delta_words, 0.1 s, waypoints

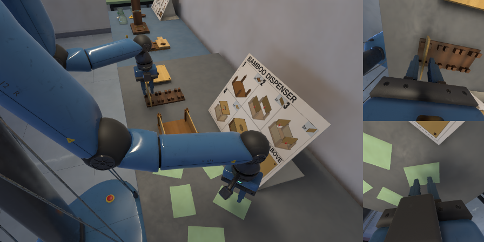R 163 607 317, 0 100 0, 86 0 -51, 22. L -156 593 827, 0 100 0, 96 0 29, 26. Base. Camera 657, 0 69 72, 100 0 0

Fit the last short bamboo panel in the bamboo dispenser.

R up 1 away 1 L down 5 tipaway 0 B501500500
